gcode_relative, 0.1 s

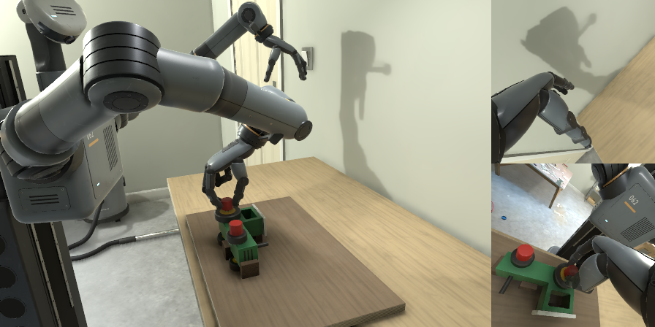R 416 -136 117, 0 -1 -100, -100 1 0, 16, tips 16 30 123, 25 64 124, 6 62 124, -13 42 57. L 627 324 329, 0 0 -100, -100 0 0, 96, tips 17 13 122, 29 -106 123, 6 -107 125, -18 -107 121. Camera 427 -826 428, 5 95 -32, 100 -7 -5

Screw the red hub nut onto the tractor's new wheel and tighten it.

T1 G91 G1 X0.4 Y0.0 Z-0.4 A0.1 B0.0 C-11.9 S1.6
